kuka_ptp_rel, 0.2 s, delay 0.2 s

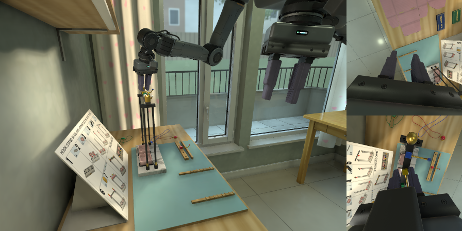R joints 12 17 -14 97 0 -103 87, 501 -312 359, 8 -31 -95, -97 -26 0, 21. L joints -17 -1 1 133 -3 -107 -123, 342 245 404, 16 0 -99, 81 -57 13, 34. Torso joints 771. Base. Camera 654 490 472, -33 -90 -30, -94 35 -2

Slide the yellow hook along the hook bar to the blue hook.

R: PTP_REL {A1 -0.02, A2 0.01, A3 -0.04, A4 -0.21, A5 0.03, A6 0.23, A7 0.02}
R: GRIP(0.0)
